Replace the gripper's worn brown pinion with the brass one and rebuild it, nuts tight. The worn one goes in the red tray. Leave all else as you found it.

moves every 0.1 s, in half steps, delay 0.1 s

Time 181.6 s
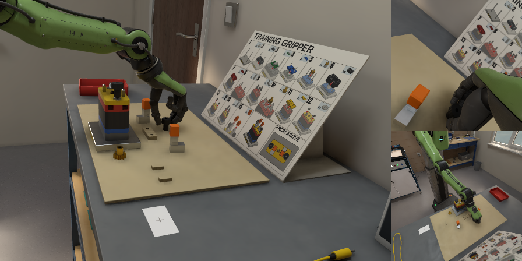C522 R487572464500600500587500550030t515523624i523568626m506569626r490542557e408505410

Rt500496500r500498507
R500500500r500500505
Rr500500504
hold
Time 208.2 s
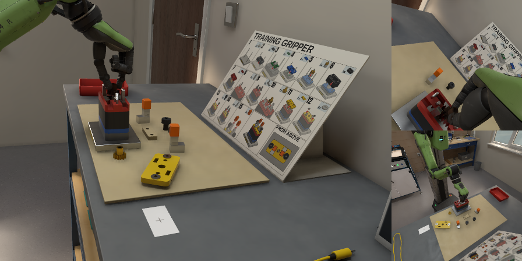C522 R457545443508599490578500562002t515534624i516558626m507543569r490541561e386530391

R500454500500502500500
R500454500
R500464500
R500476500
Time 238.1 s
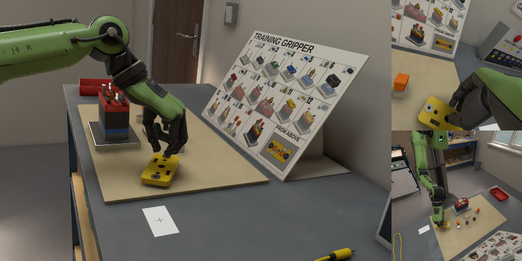C522 R489565403501600507598500482006t515536624i524558626m506557625r490540566e400523367

Rt500504500i500494500m500495500
Rt500492500i500508500m500508500
Rt500483500i500518500m500519500
Rt500475500i501524500m500526500
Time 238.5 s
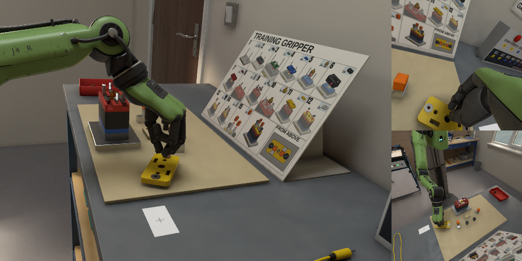C522 R489565403501600507598500482008t515535624i524558626m506558625r490540566e400523367

Rt500473500i500527500m500526500
Rt500479500i500521500m500520500
Ri499513499
hold
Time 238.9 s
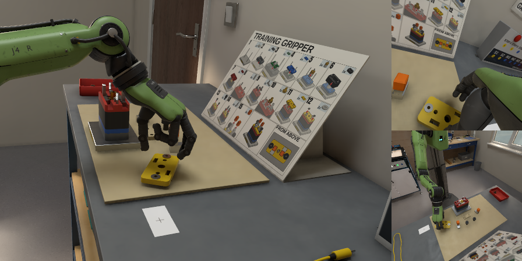C522 R489565403501600507598500482069t515505625i524589626m506589626r490540566e400523367

hold
hold
hold
R500504500
R500516500
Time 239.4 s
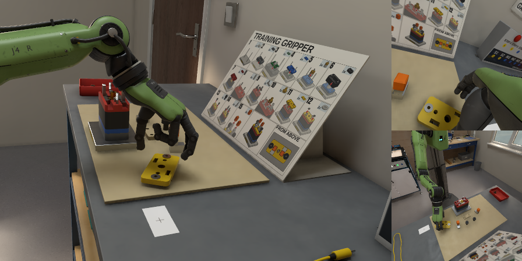C522 R490565403501600507598500482074t515502625i524592625m506591626r490540566e400523367

R498526499
R498530499502498499500
R499532498
R500532500500498500500
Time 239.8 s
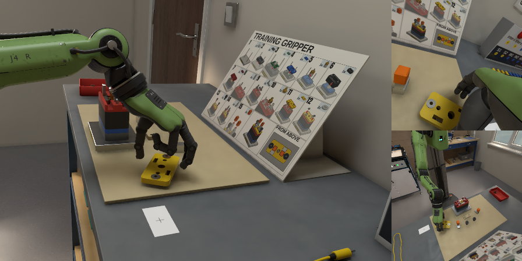C522 R489571403501600508598500483074t515502625i524592625m506591626r490540566e399524367

R498526501500498500500
R498514501
hold
hold
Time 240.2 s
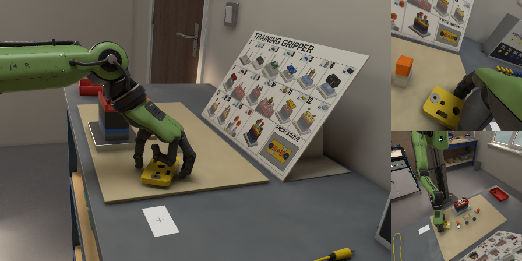C522 R489575403501600508599500484074t515502625i524592625m506591626r490540566e398524368

Rt500501500i500497500m500498500
Rt500504500i500494500m500495500
hold
Rt500504500i500495500m500495500
Rt500504500i500495500m500495500
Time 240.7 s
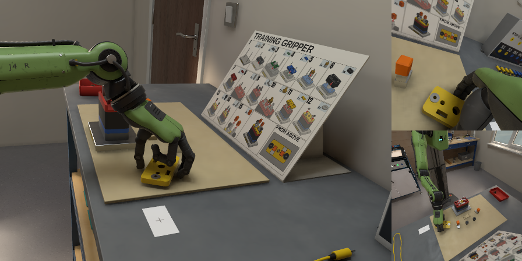C522 R489575403501600508599500484065t515506625i523585625m506586626r490540566e398524368

Ri500495500m500495500
Rt500504500i500495500m500495500
Rt500504500i500495500m500494500
Rt500504500i500495500m500494500
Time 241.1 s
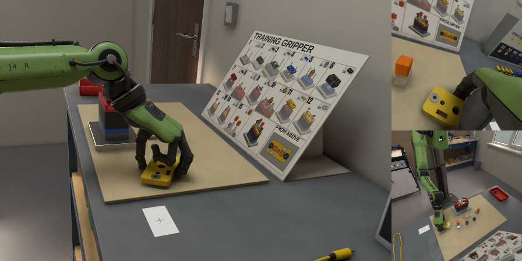C522 R489575403501600508599500484054t515511625i523579625m506580626r490540566e398524368

Rt500504500i500495500m500494500
Rt500503500i500499500m500498499
Rt500514499i500495500m500494498r500500498
Rt501524496i499491498m500490496r500500497
Rt502527495i499488498m499488496r500500497
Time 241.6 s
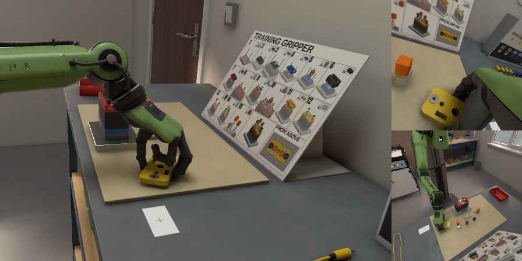C522 R489575403501600508599500484049t515513625i524577625m507577625r490540564e398524368

Rt502528494i499486497m499485496r500500497
Rr500500497
R500498500r500500497
R500490500r500500497
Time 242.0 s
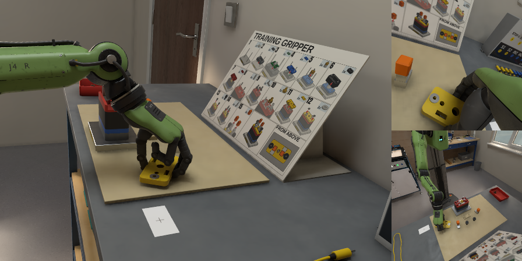C522 R489575403501600508599500484048t515513624i524576625m506577625r490540560e398524368

R500480500500502500500
R500462500500506500500r500501498
R499442502500506500500
R491426513500504500500
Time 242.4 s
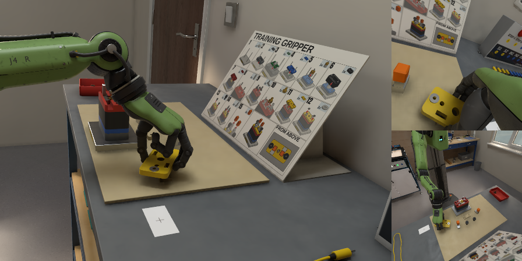C522 R489568403502600508598500481048t515513624i524576625m506577625r490541558e399524367

R482422524500500500500r500501499
R474426533500496500500
R468430541500490500500
R463438549500486500500r500501499
